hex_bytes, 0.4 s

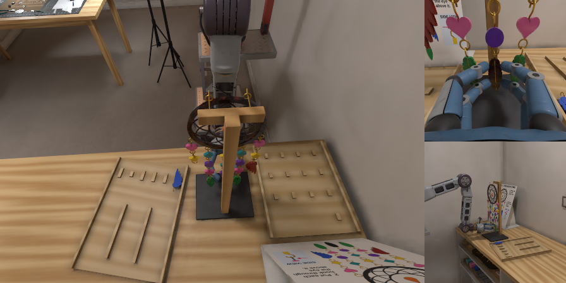R 22 653 292, -3 17 -99, -100 -3 3, 19, tips 19 -17 146, 18 17 146, -18 17 146, -18 -16 146. Base. Camera 1551, -2 83 56, 100 2 0

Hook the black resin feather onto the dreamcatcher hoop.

7C57FD80B7E685181DF8C800800800800800800800800800800800800800800800
